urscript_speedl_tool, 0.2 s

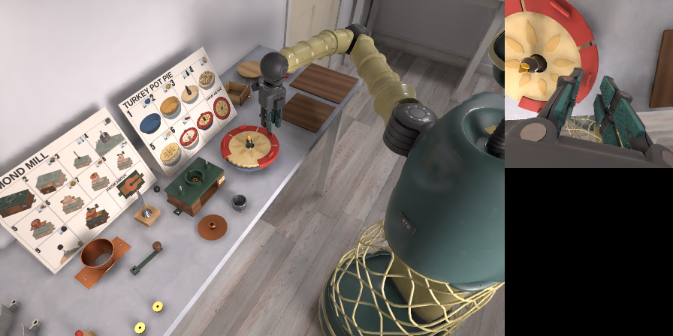R 66 843 957, 0 100 0, 82 0 58, 28. Base. Camera 1822, 0 75 66, 100 0 0

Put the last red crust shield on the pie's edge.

speedl(in_tool([0.061, 0.063, -0.002, 0.00, 0.00, 0.22]), a=5)
rq_move(191)
set_base([0.000, 0.000, 0.00])
